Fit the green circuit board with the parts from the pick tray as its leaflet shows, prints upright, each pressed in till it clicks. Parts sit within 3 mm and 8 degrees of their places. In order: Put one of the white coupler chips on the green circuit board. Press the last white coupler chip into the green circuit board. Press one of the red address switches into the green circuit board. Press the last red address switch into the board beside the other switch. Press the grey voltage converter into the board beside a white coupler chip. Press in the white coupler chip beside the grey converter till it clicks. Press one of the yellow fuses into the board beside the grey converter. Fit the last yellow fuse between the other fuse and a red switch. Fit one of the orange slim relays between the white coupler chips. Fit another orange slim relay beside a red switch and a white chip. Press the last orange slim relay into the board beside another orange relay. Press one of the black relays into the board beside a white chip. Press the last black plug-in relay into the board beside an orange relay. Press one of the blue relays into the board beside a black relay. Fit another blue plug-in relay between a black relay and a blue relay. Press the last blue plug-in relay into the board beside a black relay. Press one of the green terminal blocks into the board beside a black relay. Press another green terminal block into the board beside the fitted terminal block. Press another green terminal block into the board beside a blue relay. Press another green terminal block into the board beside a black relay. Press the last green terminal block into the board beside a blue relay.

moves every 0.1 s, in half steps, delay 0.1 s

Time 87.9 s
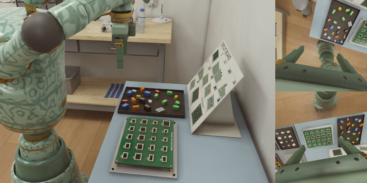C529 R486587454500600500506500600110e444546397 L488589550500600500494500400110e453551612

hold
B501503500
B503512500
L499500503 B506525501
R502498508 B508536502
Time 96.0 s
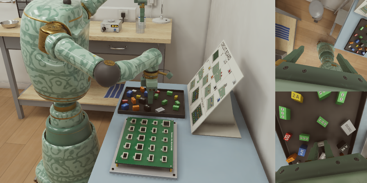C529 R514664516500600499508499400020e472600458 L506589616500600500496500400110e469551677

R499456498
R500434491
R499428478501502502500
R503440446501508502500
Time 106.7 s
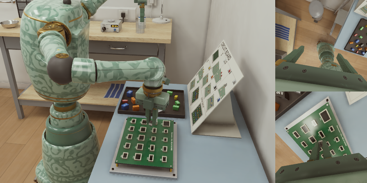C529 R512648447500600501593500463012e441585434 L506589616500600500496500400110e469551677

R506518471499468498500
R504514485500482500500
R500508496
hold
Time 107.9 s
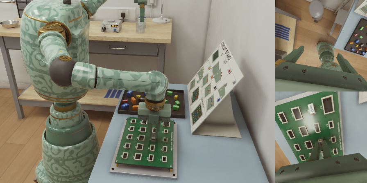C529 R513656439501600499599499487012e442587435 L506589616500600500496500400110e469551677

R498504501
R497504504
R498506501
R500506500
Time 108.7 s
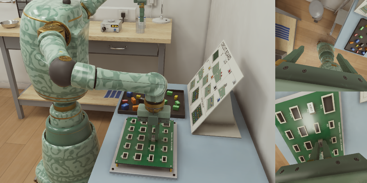C529 R513657439501600499599499487012e442588435 L505589616500600500496500400110e469551677

R500516500
R500508500
R500504500
R500498500
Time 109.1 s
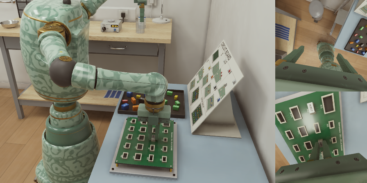C529 R513657439501600499599499487012e442588435 L506589616500600500496500400110e469551677

R500496500
R500494500
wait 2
R500494500500500500510
R500494500500500500509
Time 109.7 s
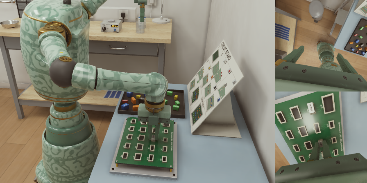C529 R513657439500600499599499487012e442588435 L506589616500600500496500400110e469551677

hold
hold
R498494501
R497482504500502500500
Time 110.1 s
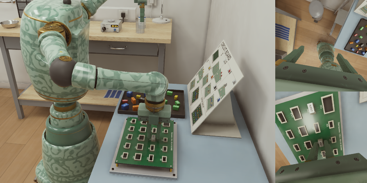C529 R513657439500600499599499487021e442587435 L506589616500600500496500400110e469551677

R492474517500512500500
R485474538500530500500
R475476560500540500500
R468482579500544500500
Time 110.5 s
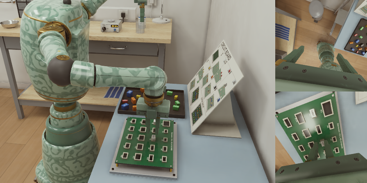C529 R511652443501600499597499476021e441586434 L506589616500600500496500400110e469551677

R464488592501546502500e495492498
R462492602501546502500
R460494607501544502500
R458498608501544502500
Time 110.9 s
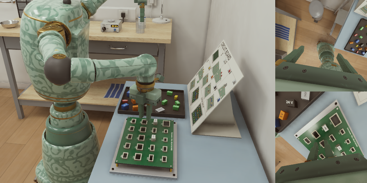C529 R505649462501600499584499446021e439585433 L506589616500600500496500400110e469551677

R459502605501544502500
R458504608500546500500
R458506608500546500500
R460508607501544502500
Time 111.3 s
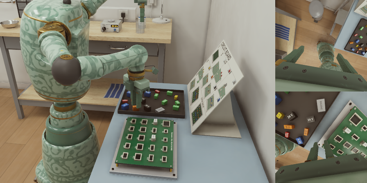C529 R496649485501600499561498421021e445587436 L506589616500600500496500400110e469551677

R462512602501544502500
R466514589502544499500
R472516573502544499500
R478516557500540500500
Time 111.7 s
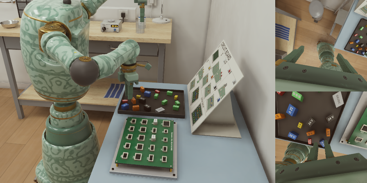C529 R489651507501600499532498405021e457591443 L506589616500600500496500400110e469551677

R483518539500530500500
R490516522502518499500
R496510511
R497504504501502502500
